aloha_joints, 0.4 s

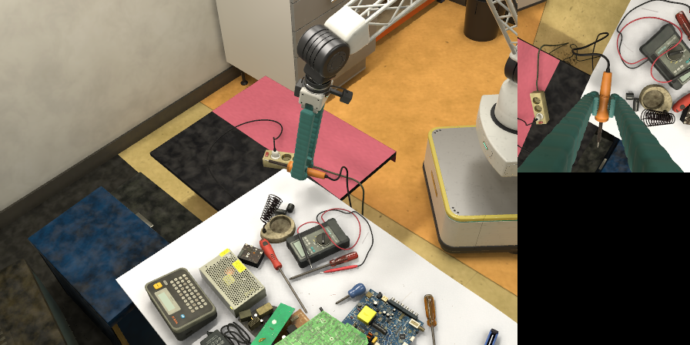R joints -36 30 75 -9 70 63, 856 504 121, 16 -7 -98, 40 92 -1, 20. Torso joints 155. Camera 819 1597 1275, 10 -68 -73, -99 -4 -10
[-0.631, 0.530, 1.303, -0.162, 1.229, 1.093, 0.10, 0.155]

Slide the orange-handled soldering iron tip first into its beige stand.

[-0.618, 0.489, 1.358, -0.143, 1.181, 0.880, 0.00, 0.155]
